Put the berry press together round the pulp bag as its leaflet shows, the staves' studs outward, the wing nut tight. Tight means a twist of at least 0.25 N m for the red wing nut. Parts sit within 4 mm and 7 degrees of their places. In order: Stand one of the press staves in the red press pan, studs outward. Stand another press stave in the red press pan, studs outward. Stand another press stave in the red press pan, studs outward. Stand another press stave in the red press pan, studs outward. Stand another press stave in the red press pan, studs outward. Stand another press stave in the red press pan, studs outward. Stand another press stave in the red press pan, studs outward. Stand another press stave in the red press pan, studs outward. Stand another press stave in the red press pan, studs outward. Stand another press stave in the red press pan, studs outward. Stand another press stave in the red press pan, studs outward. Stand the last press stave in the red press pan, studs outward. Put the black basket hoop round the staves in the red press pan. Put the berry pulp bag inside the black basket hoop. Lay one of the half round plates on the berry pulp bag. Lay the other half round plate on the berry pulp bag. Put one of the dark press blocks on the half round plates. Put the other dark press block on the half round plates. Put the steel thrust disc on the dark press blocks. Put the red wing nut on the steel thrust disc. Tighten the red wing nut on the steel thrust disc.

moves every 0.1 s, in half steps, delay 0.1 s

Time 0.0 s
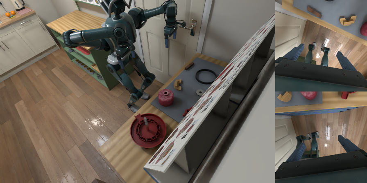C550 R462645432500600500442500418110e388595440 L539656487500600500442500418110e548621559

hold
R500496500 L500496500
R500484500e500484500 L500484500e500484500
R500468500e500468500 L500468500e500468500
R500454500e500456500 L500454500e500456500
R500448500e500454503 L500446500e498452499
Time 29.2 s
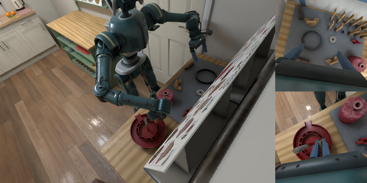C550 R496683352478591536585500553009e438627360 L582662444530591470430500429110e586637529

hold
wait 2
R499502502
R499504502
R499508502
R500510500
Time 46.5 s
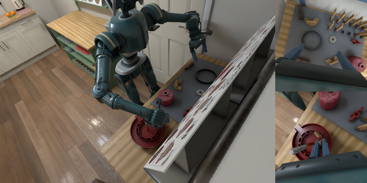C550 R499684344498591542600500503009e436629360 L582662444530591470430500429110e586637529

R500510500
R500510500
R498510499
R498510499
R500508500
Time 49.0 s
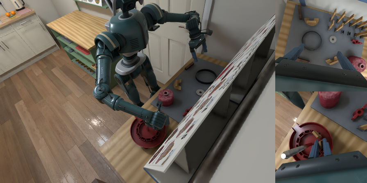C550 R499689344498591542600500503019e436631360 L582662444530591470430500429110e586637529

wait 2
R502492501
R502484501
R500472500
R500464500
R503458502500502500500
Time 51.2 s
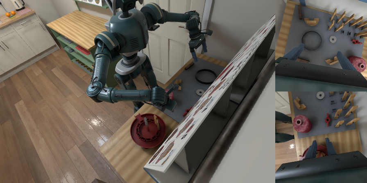C550 R520669357530591529570500429030e431626359 L582662444530591470430500429110e586636529

R533510510500538500500
R533510510500538500500e510496499
R533508510501538498500
R533506510501538498500
R532504509500538500500
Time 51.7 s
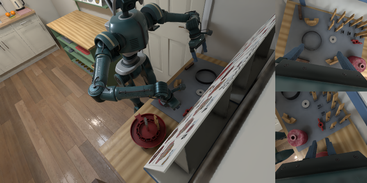C550 R529672359538591517542500409030e433626359 L582662444530591470430500429110e586637529

R532504509500538500500
R533504507500538500500
R533506507500538500500
R531506506500538500500
R530506508500538500500
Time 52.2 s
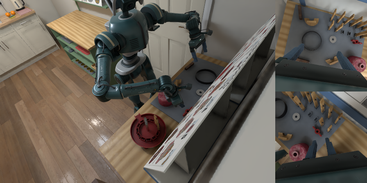C550 R536673361542591505512500401030e438626360 L582662444530591470430500429110e586637529

R532506509500538500500
R532506509500538500500e536496505
R532508509500538500500e538494506
R533506507500538500500
R530506508500538500500
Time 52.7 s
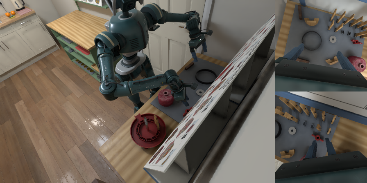C550 R545675364540591489474500403030e450626361 L582662444530591470430500429110e586637529

R530506508500538500500
R530508508500538500500
R529510505500536500500
R530518504498534499500
R530528501498532499500
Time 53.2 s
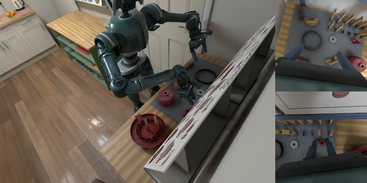C550 R553677366534591476443500418030e462627365 L582662444530591470430500429110e586637529

R528538495500526500500
R528546488500518500500
R522548485
R518548485e516516512
R516544484
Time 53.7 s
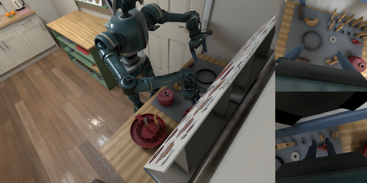C550 R560688364530591471430500429030e470632370 L582662444530591470430500429110e586637529

R515540486
R510532490
R506522494
R502510497
hold
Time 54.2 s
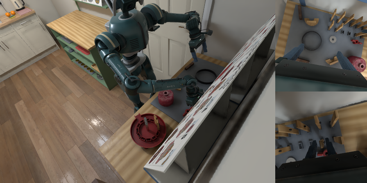C550 R563696361530591471430500428030e473636372 L582662444530591470430500429110e586637528

hold
R500500500500500500471
hold
hold
hold
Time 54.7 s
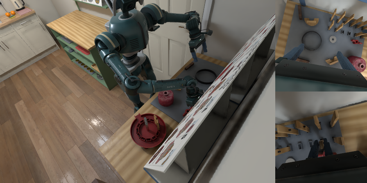C550 R563697361530591471430500428010e473636372 L582662444530591470430500429110e586637529

hold
hold
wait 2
R500494500
R500486500
R500482500
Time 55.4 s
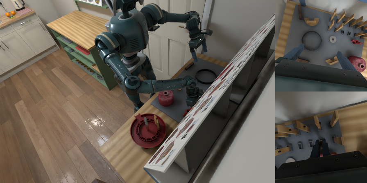C550 R563695361530591470430500428009e472635372 L582662444530591470430500429110e586637529

R500480500
R498474503
R493466508
R488456514
R482448515
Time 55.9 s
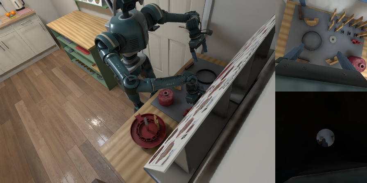C550 R562687362530591471430500428009e471632370 L582662444530591470430500429110e586637529

R478440515e481468485
R476436514500496500500e478464483
R468440507500486500500
R463448500502476501500
R463460493502468501500
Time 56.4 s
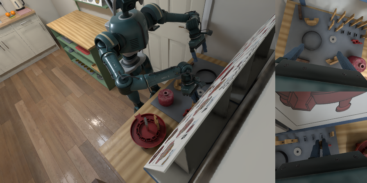C550 R554672365533591473437500422009e462624365 L582662444530591470430500429110e586637529

R465478489500464500500
R466490483500462500500
R468494479500462500500
R469494478500464500500
R468496479500464500500
